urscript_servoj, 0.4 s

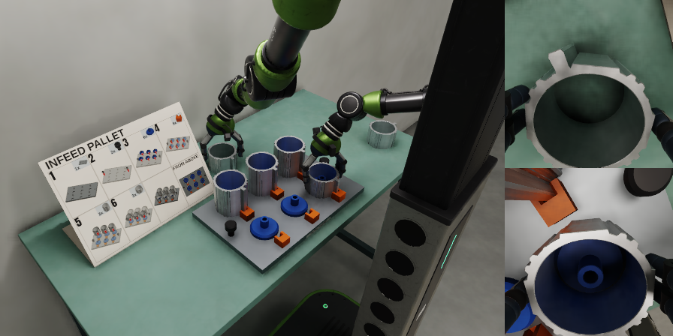R joints -20 -35 108 37 -48 119, 233 -114 72, -1 1 -100, -46 -89 0, 89, tips 0 -52 145, 12 54 147, -12 54 146. L joints -33 32 33 -43 -70 -72, 556 -3 52, 0 -1 -100, 53 85 -1, 101, tips 0 59 146, 12 -59 147, -12 -59 147. Torso joints 838. Base. Camera -265 731 864, 53 -57 -62, -73 -68 0
servoj([-0.3477, -0.6177, 1.8903, 0.6376, -0.8336, 2.0736]) # right
rq_move(74) # right
set_thumb([0.000, -0.052, 0.145]) # right
set_index([0.012, 0.054, 0.147]) # right
set_middle([-0.012, 0.054, 0.146]) # right
servoj([-0.5710, 0.5504, 0.5679, -0.7432, -1.2300, -1.2593]) # left
rq_move(52) # left
set_thumb([0.000, 0.059, 0.146]) # left
set_index([0.012, -0.059, 0.147]) # left
set_middle([-0.012, -0.059, 0.147]) # left
set_torso([0.838])
set_base([0.000, 0.000, 0.0000])

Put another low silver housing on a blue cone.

servoj([-0.3429, -0.6245, 1.9104, 0.6358, -0.8458, 2.0775]) # right
rq_move(43) # right
set_thumb([0.000, -0.063, 0.145]) # right
set_index([0.012, 0.062, 0.147]) # right
set_middle([-0.012, 0.062, 0.147]) # right
servoj([-0.5705, 0.5565, 0.5549, -0.7451, -1.2242, -1.2543]) # left
rq_move(104) # left
set_thumb([0.000, 0.045, 0.146]) # left
set_index([0.012, -0.048, 0.148]) # left
set_middle([-0.012, -0.049, 0.148]) # left
set_base([0.000, 0.000, 0.0001])
